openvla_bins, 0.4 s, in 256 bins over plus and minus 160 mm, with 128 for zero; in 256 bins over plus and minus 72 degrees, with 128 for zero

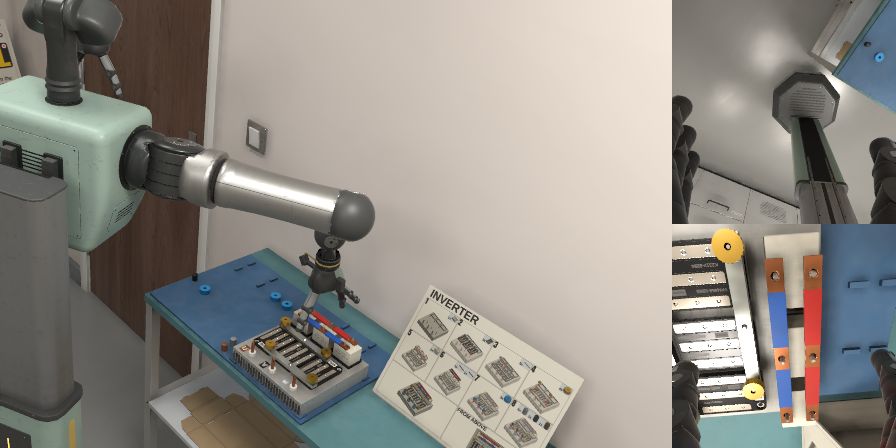R -34 224 1846, -9 86 50, 70 -31 65, 126, tips 0 -76 145, 23 100 132, 0 73 147, -23 101 131. L -614 -350 1864, -14 86 49, 94 28 -22, 126, tips 0 76 145, 23 -74 147, 0 -74 147, -23 -74 147. Base. Camera 1239, 14 -86 -49

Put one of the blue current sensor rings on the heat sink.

117 109 149 129 126 126 214 128 139 128 128 128 128 128 117 128 128 128 128 128 128 128 128 128 128 255 128 128 128 128 128 128 128 128 128 128 128 128 128 128 128
